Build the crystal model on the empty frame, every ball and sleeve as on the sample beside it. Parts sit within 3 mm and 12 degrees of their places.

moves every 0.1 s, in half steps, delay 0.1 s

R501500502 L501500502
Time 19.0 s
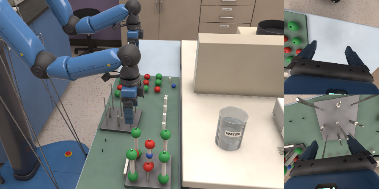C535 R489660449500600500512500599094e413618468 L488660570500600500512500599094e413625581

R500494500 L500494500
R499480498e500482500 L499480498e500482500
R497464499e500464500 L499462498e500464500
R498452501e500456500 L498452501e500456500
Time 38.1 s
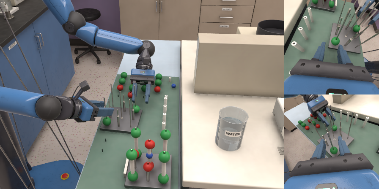C535 R467651451566547559567500426042e353616439 L497664476490561421401500513041e428605534

R502400520500494500506 L537494556520476498500
R504412532500492500500 L536496553522476500500
R506442558502488500500 L535496551520476500500
R511474583502484500500 L537496550520474500500
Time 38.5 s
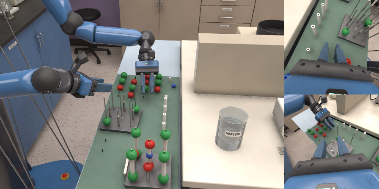C535 R468631457563547562570500429038e354616438 L505663488503572431400500495023e425607537

R513500597500482500500 L538498552523474502500
R513516605500482500500 L538496554521474504500
R511526608502482500500 L538496554521474504500
R511532606502482498500 L536498553521476506500
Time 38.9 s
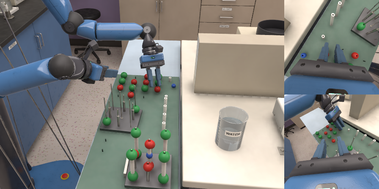C535 R471631479554547570579500439038e359617435 L513662500514582445403500475023e425607538

R512540601500482498500 L536498553520476509500
R511548598500482500500 L538496552520474509500
R510560588500482500500 L538498552520476509500
R506572578500484500500 L538500554520476509500
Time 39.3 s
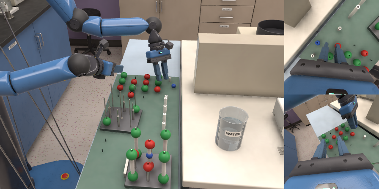C535 R473641502544547577587500450038e369617436 L522662512518591462410499456023e431604539

R504582558500488500500 L536502554518478507500
R505586538500492500500 L534504553514482508500
R501570518 L527506540507490505500
R501546504 L517508525
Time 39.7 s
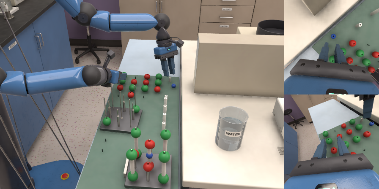C535 R475658514537547580591500458038e378616440 L530663524517595475418499443023e440598540

R498522498 L506506511502500500500
R498506498
hold
L498500500
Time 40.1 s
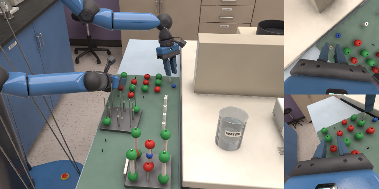C535 R474663514538547580591500458038e380615441 L531664526517596476418500443023e443595541

R502502500
R502512500
R500524500
R498530498
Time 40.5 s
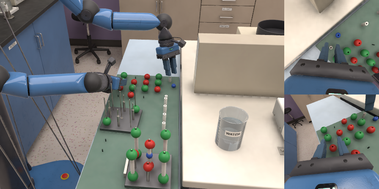C535 R475665514538547580590500457038e380615441 L531664526517596476418500443023e442595541

R498530498
R498522498
R498512498500500500483
R500506500
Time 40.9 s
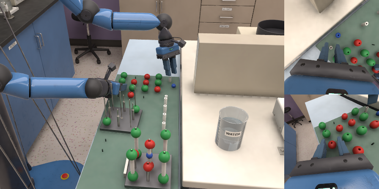C535 R474670513538547580590500457038e382615441 L531664526517596476418500443023e442595541

hold
hold
hold
hold
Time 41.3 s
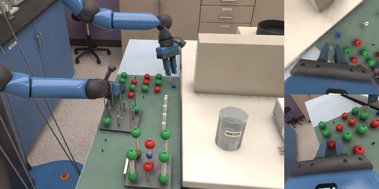C535 R475671513538547580591500458026e382615441 L531664526517596476418500443023e442595541

hold
R498500500500500500491
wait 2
R500478500
R500454498
R499428494
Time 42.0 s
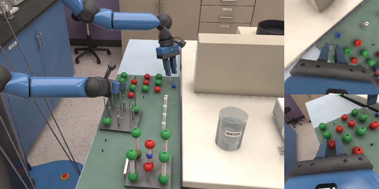C535 R475668513538547580590500457026e381615441 L531664526517596476418500443023e442595541

R500410490
R502404475
R503406459500498500500
R506418440500492500500
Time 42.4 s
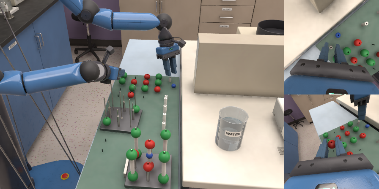C535 R475648509538547580590500457026e377616439 L531664526517596476418500443023e443595541

R509434423500484500500
R512454408502480500500
R512470398502478500500
R510482397500478500500
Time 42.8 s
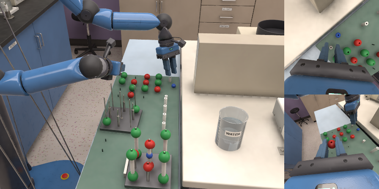C535 R476635491528547584595500468026e379615437 L531664526517596476418500443023e442595541

R510488399500480500500
R509492401500480500500
R508498407500482500500
R506506434
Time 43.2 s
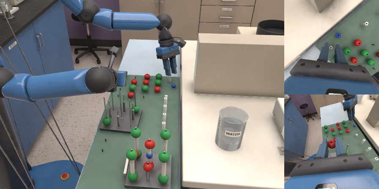C535 R478633468516547587598500483026e389613432 L531664526517596476418500443023e442595541

R503510461500496500500
R499508484
R499502496
hold
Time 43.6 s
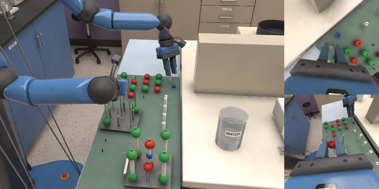C535 R479634461513547588599500486026e394612428 L531664526517596476418500443023e442595541

hold
R502506500
R502512498
R500516498
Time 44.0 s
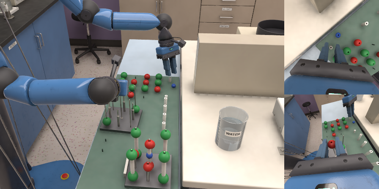C535 R479635461513547587599500486026e394612428 L531664526517596476418500443023e442595541

R498520498 L500502500
R498526500 L500508500
R500534500 L500514500
R500546500 L500516502
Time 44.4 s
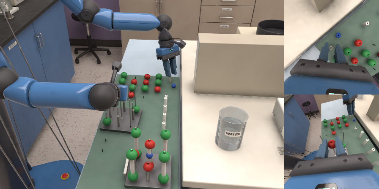C535 R479641460513547588599500486026e394612428 L531666526517596476418500443023e443595541

R500560500 L498518502
R500564500 L500518500
R502562500 L500516500
R500558500 L500512500
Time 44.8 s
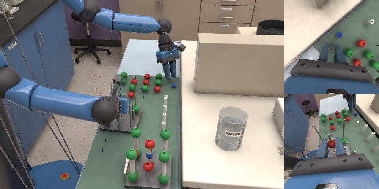C535 R479654460513546588599500486026e395611428 L531670527516596476418500443023e444594541

R500550500 L500508500
R500540500 L500504500
R500530500498500500515 L500502500500500500484
R500520500498500500511
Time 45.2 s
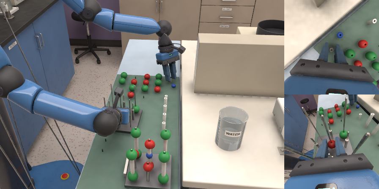C535 R479664460513547588599500486026e398610427 L531671527517596476418500443023e444594541

R500510500
hold
R498500500 L498500500
hold
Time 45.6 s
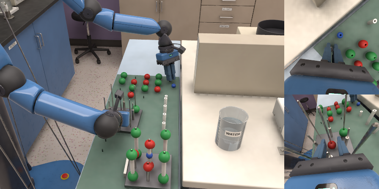C535 R479666460513547587599500486037e399609427 L531672527516596476418500443011e445594541

hold
hold
hold
R498494488 L500478500
R496486476 L497456496
